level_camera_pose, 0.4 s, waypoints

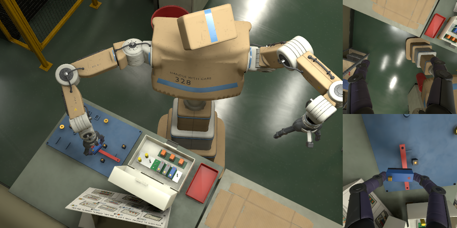R -397 1617 583, -1 100 -1, 62 1 78, 49, tips 0 -33 145, 0 32 146. L 447 1201 471, 0 100 0, -100 0 8, 126, tips 0 75 146, 0 -74 147. Base. Camera 1718, -1 90 43, 100 1 0
R401904396499600499562501578049t500500500i500500500 L612800368500600500400500508126t500500500i500500500 B500500500

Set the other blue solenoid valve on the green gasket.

R437889387500600499555501583034t500526492i500462486
